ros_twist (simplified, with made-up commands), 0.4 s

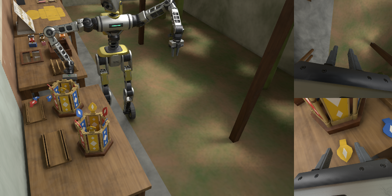R 284 -446 49, 67 -14 -73, -20 -98 0, 64. L 452 393 340, 1 0 -100, -7 100 0, 30. Base. Camera 1920 -434 1233, -72 30 -63, 34 94 5

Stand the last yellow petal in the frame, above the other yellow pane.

right_twist: {linear: {x: -0.002, y: 0.002, z: -0.017}, angular: {x: 0.00, y: 0.00, z: 0.02}}
right_gripper: {position: 0.064}
left_twist: {linear: {x: 0.000, y: 0.000, z: 0.000}, angular: {x: 0.00, y: 0.00, z: 0.00}}
left_gripper: {position: 0.030}
cmd_vel: {linear: {x: 0.000, y: 0.000}, angular: {z: 0.000}}
